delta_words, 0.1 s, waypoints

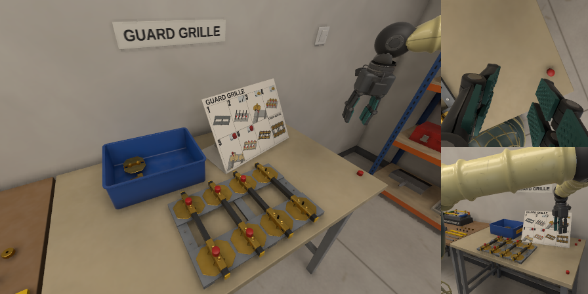R 466 307 618, -1 100 5, 97 3 -24, 44. Base. Camera 555, 1 58 81, 100 -1 0

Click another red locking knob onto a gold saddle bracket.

R left 21 away 5 ccw 1 close 1 B500500488
